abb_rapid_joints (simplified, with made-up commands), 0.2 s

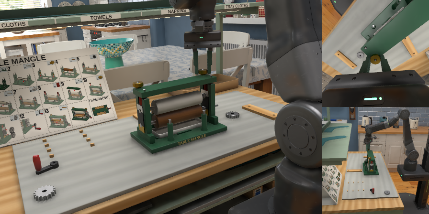R joints 3 26 83 0 71 33, 530 -89 979, 1 0 -100, 59 81 0, 28. Torso joints 376. Base. Camera -240 480 1184, 84 -44 -32, -49 -87 -7
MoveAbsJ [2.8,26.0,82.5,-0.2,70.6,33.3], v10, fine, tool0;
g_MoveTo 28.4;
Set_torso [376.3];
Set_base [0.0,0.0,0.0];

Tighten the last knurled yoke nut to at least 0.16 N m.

MoveAbsJ [2.7,26.1,82.4,-0.2,70.7,32.9], v10, fine, tool0;
g_MoveTo 44.4;
Set_base [0.0,-0.2,0.0];
